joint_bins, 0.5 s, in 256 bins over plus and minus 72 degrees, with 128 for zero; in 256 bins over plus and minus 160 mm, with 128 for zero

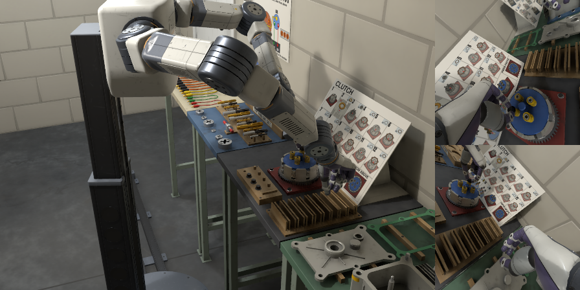R joints 103 51 -145 90 -38 13 129, 567 -296 1022, 0 0 -100, 71 70 0, 10, tips 15 34 124, 23 59 125, 6 59 126, -10 40 66, -21 39 59. L joints 79 27 -116 99 32 -46 80, 540 41 978, 0 1 -100, -91 41 0, 0, tips 15 -36 123, 16 -59 125, 7 -44 65, -10 -41 57, -21 -40 52. Torso joints 899. Base. Camera 291 -1412 1746, -2 89 -46, 100 1 -2

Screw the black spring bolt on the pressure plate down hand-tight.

128 128 128 128 128 128 128 27 128 128 128 128 128 128 128 128 128 128 128 128 128 128 128 127 129 128 128 127 128 127 15 126 145 133 126 111 134 128 128 129 129 129 129 128 129 129 128 128 128 128
